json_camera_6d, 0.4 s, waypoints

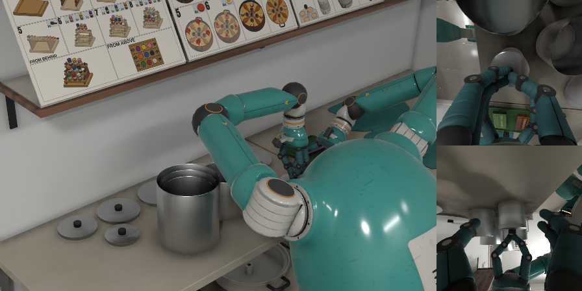R 274 75 2080, -57 80 -16, 68 35 -64, 100, tips 0 -59 145, 12 58 147, -12 58 147. L 213 76 2012, 3 91 42, -67 -29 68, 0, tips 0 7 143, 12 -6 145, -12 -7 145. Base. Camera 1110, 1 -88 -47
{"right": {"position": [0.274, 0.075, 2.080], "rotation": [0.459, 0.479, 0.748, 0.679, 0.354, -0.643], "gripper": 0.100, "thumb": [0.000, -0.059, 0.145], "index": [0.012, 0.058, 0.147], "middle": [-0.012, 0.058, 0.147]}, "left": {"position": [0.213, 0.076, 2.012], "rotation": [-0.739, 0.306, -0.600, -0.673, -0.293, 0.679], "gripper": 0.000, "thumb": [0.000, 0.007, 0.143], "index": [0.012, -0.006, 0.145], "middle": [-0.012, -0.007, 0.145]}, "base": [0.000, 0.000, 0.000]}

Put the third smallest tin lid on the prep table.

{"right": {"position": [0.223, 0.126, 2.052], "rotation": [0.459, 0.479, 0.749, 0.679, 0.355, -0.643], "gripper": 0.101, "thumb": [0.000, -0.059, 0.145], "index": [0.012, 0.058, 0.147], "middle": [-0.012, 0.058, 0.147]}, "left": {"position": [0.213, 0.076, 2.012], "rotation": [-0.739, 0.306, -0.600, -0.673, -0.294, 0.679], "gripper": 0.025, "thumb": [0.000, 0.022, 0.145], "index": [0.012, -0.021, 0.146], "middle": [-0.012, -0.020, 0.146]}, "base": [0.000, 0.000, 0.000]}
